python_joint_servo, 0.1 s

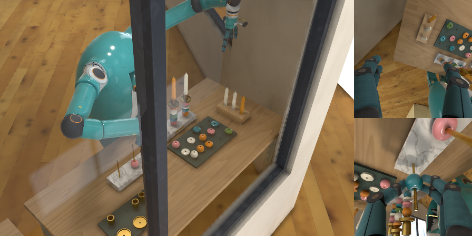R joints 64 89 -74 130 104 -56 -150, 288 -223 108, -14 40 -91, -95 -31 1, 28, tips 0 -22 146, 12 25 147, -12 22 146. L joints 93 80 -52 89 -77 115 -56, 445 367 394, 0 0 -100, 0 -100 0, 126, tips 0 75 145, 12 -74 147, -12 -74 147. Torso joints 482. Base. Camera 963 -1331 1432, -32 67 -67, 90 44 1
right.servo_j([1.118, 1.549, -1.291, 2.274, 1.807, -0.969, -2.620])
right.gripper.move(0.028)
right.move_thumb(0.000, -0.022, 0.146)
right.move_index(0.012, 0.025, 0.147)
right.move_middle(-0.012, 0.022, 0.146)
left.servo_j([1.624, 1.404, -0.913, 1.545, -1.336, 2.001, -0.974])
left.gripper.move(0.126)
left.move_thumb(0.000, 0.075, 0.145)
left.move_index(0.012, -0.074, 0.147)
left.move_middle(-0.012, -0.074, 0.147)
torso.move(0.482)
base.move(0.000, 0.000, 0.000)

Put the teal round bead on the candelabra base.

right.servo_j([1.110, 1.541, -1.296, 2.269, 1.794, -0.962, -2.619])
right.gripper.move(0.014)
right.move_thumb(0.000, -0.013, 0.143)
right.move_index(0.012, 0.017, 0.145)
right.move_middle(-0.012, 0.015, 0.144)
left.servo_j([1.624, 1.404, -0.913, 1.544, -1.337, 2.001, -0.975])
